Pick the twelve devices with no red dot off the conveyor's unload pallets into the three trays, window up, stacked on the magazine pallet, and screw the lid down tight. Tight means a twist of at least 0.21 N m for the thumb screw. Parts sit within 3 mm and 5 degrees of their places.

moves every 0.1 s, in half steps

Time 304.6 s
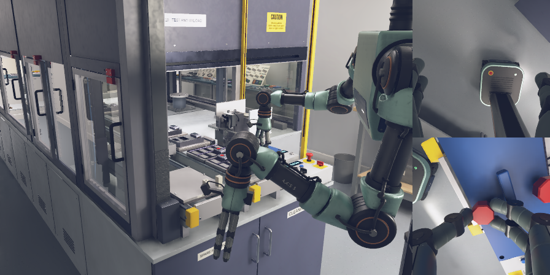C516 R565626639500600499469501595017t500483644i512518646m488517645e634562599 L511619444487599503525500597126t500575645i512426647m488426647e588596424

R502496498500516500500t500518492i500484495m500487496
R502496498500518500500m500487496
R502496498502518498500t500520491i500483494m500486495
R502496498502520498500t500523489i500482493m500484494
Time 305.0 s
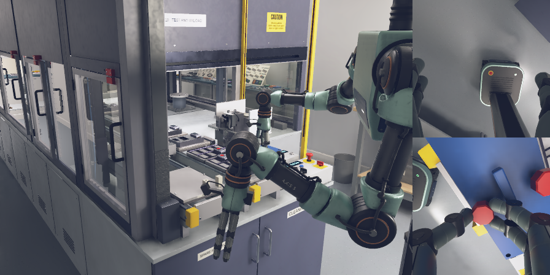C516 R564626639500600500482500598016t500483644i512517646m488516645e634562599 L511619444487599503525500597126t500575645i512426647m488426647e588596424

R503498497500500500500
hold
R502496498i500481492
hold
hold
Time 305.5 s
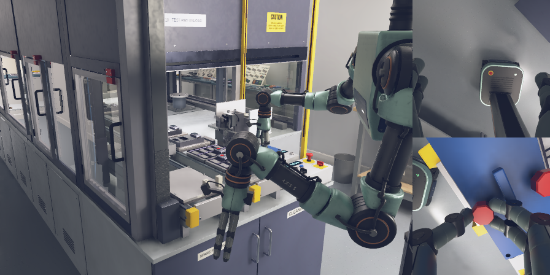C516 R564626639500600499480501598016t500483644i512517646m488516645e633562599 L511619444487599503525500597126t500575645i512426647m488426647e588596424

hold
R502498498500506500500
R502498498500510500500
R502496498500512500500
R502496498500512500500
